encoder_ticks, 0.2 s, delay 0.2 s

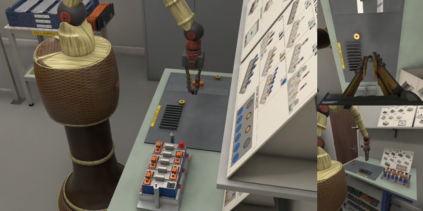R joints 11 22 35 90 1 34 82, 582 -103 157, 0 1 -100, 100 -6 0, 16. Torso joints 407. Base. Camera 707 -1544 1136, -16 79 -59, 99 16 -4
2172,2293,2442,3070,2057,2434,2979,16,407,0,0,2048

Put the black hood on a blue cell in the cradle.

2312,2336,2423,3017,2044,2463,2849,0,407,0,0,2048
